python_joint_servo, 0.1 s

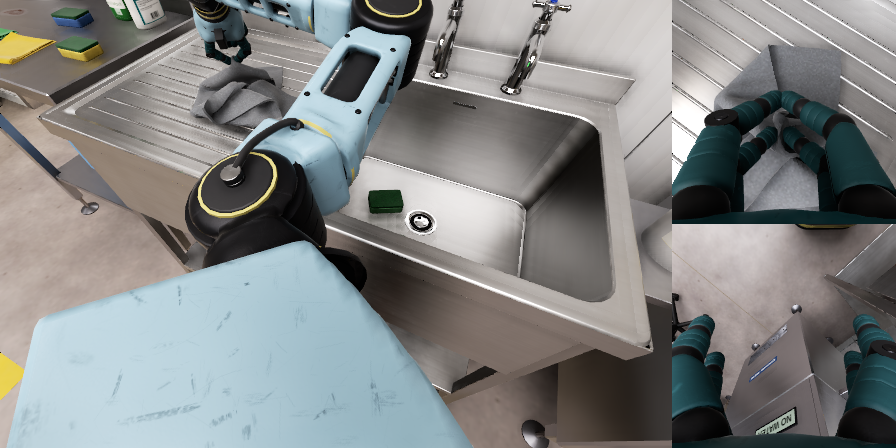R joints 144 54 -126 110 -59 91 136, 418 -242 1033, 0 0 -100, 0 100 0, 112, tips 19 -66 131, 19 66 131, -19 66 131, -19 -66 131. L joints 101 37 76 97 113 75 -148, 102 788 1006, 12 61 -79, 98 -19 0, 0, tips 19 3 132, 19 -7 132, -19 -12 132, -19 6 132. Torso joints 609. Camera 77 70 1300, 20 56 -80, 94 -34 0
right.servo_j([2.521, 0.942, -2.198, 1.913, -1.030, 1.592, 2.375])
right.gripper.move(0.112)
right.move_thumb(0.019, -0.066, 0.131)
right.move_index(0.019, 0.066, 0.131)
right.move_middle(-0.019, 0.066, 0.131)
right.move_ring(-0.019, -0.066, 0.131)
left.servo_j([1.759, 0.638, 1.328, 1.697, 1.967, 1.313, -2.591])
left.gripper.move(0.000)
left.move_thumb(0.019, 0.003, 0.132)
left.move_index(0.019, -0.007, 0.132)
left.move_middle(-0.019, -0.012, 0.132)
left.move_ring(-0.019, 0.006, 0.132)
torso.move(0.609)

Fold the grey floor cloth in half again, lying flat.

left.servo_j([1.741, 0.584, 1.361, 1.823, 1.993, 1.318, -2.674])
left.move_thumb(0.019, -0.011, 0.124)
left.move_index(0.019, 0.016, 0.120)
left.move_middle(-0.019, 0.010, 0.121)
left.move_ring(-0.019, -0.016, 0.119)
